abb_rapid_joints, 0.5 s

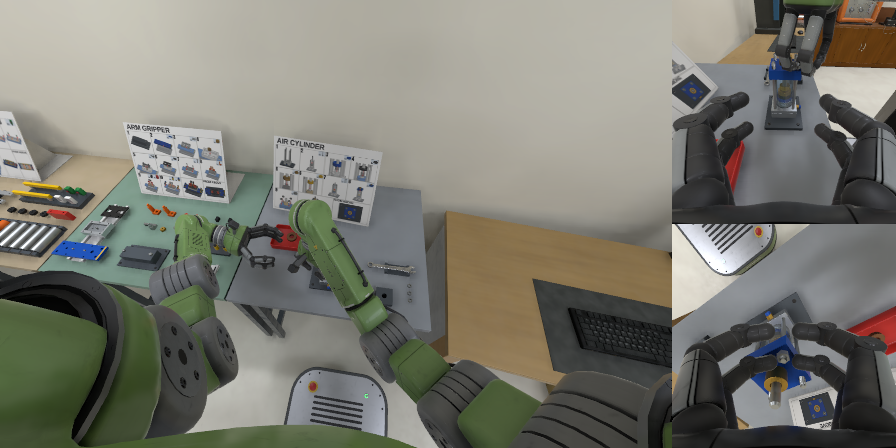R joints -43 15 20 81 112 157 94, 421 115 149, 0 0 -100, 50 87 0, 15, tips 18 -15 131, 18 16 131, -18 16 131, -18 -15 130. L joints 39 16 45 8 134 -165 41, 461 259 160, 0 -97 -26, -100 0 0, 72, tips 18 44 147, 18 -44 147, -18 -43 147, -18 44 146. Torso joints 812. Base. Camera 106 13 829, 58 8 -81, 14 -99 0
T_ROB_R: MoveAbsJ [-42.5,15.0,20.0,81.3,112.3,157.0,94.5], vmax, fine, tool0;
T_ROB_R: g_MoveTo 14.9;
T_ROB_R: Set_thumb [18.5,-15.4,130.8];
T_ROB_R: Set_index [18.4,15.5,130.6];
T_ROB_R: Set_middle [-18.4,15.8,130.8];
T_ROB_R: Set_ring [-18.4,-15.3,130.3];
T_ROB_L: MoveAbsJ [38.6,16.3,44.9,8.2,134.1,-164.8,41.1], vmax, fine, tool0;
T_ROB_L: g_MoveTo 72.2;
T_ROB_L: Set_thumb [18.4,44.0,146.6];
T_ROB_L: Set_index [18.4,-44.2,146.7];
T_ROB_L: Set_middle [-18.4,-43.4,146.9];
T_ROB_L: Set_ring [-18.4,44.3,146.4];
Set_torso [812.0];
Set_base [0.0,0.0,0.0];

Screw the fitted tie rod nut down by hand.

T_ROB_R: MoveAbsJ [-42.2,12.8,23.4,79.9,112.7,156.5,80.1], vmax, fine, tool0;
T_ROB_R: g_MoveTo 15.1;
T_ROB_R: Set_thumb [18.5,-15.3,130.8];
T_ROB_R: Set_index [18.4,15.9,130.8];
T_ROB_R: Set_middle [-18.4,15.7,131.0];
T_ROB_R: Set_ring [-18.4,-15.2,130.4];
T_ROB_L: MoveAbsJ [38.6,16.3,44.8,8.3,134.1,-164.7,41.1], vmax, fine, tool0;
T_ROB_L: g_MoveTo 71.9;
T_ROB_L: Set_thumb [18.4,43.9,146.6];
T_ROB_L: Set_index [18.4,-44.3,146.7];
T_ROB_L: Set_middle [-18.4,-43.7,146.9];
T_ROB_L: Set_ring [-18.4,43.9,147.2];
